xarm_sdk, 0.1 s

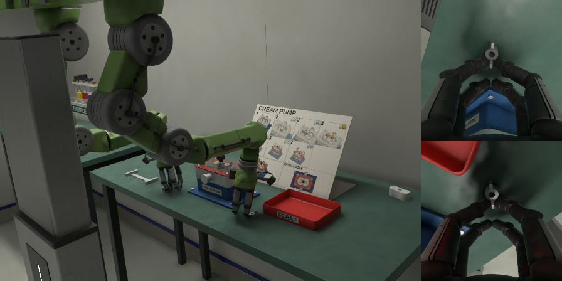R 405 -175 871, -10 14 -99, -84 -55 0, 2, tips 18 -7 147, 18 11 147, -18 8 146, -18 -7 146. L 393 153 872, 10 -14 -98, 81 59 0, 5, tips 19 9 147, 18 -12 147, -18 -9 146, -18 8 146. Base. Camera -457 -998 1465, 65 71 -29, 72 -69 -7
right.set_servo_cartesian([405.1, -174.6, 870.6, 179.7, 9.9, -56.9])
right.set_gripper_position(14)
right.move_thumb(18.2, -7.0, 147.1)
right.move_index(18.4, 11.1, 147.4)
right.move_middle(-18.4, 7.6, 145.8)
right.move_ring(-18.4, -6.9, 146.0)
left.set_servo_cartesian([392.6, 153.0, 871.6, -180.0, 10.3, 126.0])
left.set_gripper_position(31)
left.move_thumb(18.7, 9.0, 146.8)
left.move_index(18.4, -11.5, 146.7)
left.move_middle(-18.4, -8.9, 146.0)
left.move_ring(-18.4, 7.6, 146.1)
base.move(0.0, 0.0, 0.0)

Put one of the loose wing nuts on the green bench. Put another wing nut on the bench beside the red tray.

right.set_servo_cartesian([405.2, -174.7, 870.5, 179.7, 9.9, -56.9])
right.set_gripper_position(48)
right.move_thumb(18.2, -11.6, 146.6)
right.move_index(18.4, 14.6, 146.9)
right.move_middle(-18.4, 11.1, 145.8)
right.move_ring(-18.4, -10.5, 146.0)
left.set_servo_cartesian([393.2, 152.6, 871.7, -180.0, 10.3, 126.0])
left.set_gripper_position(140)
left.move_thumb(18.7, 17.9, 146.3)
left.move_index(18.4, -19.2, 146.2)
left.move_middle(-18.4, -17.5, 146.0)
left.move_ring(-18.4, 17.3, 146.1)
base.move(0.0, 0.1, 0.0)
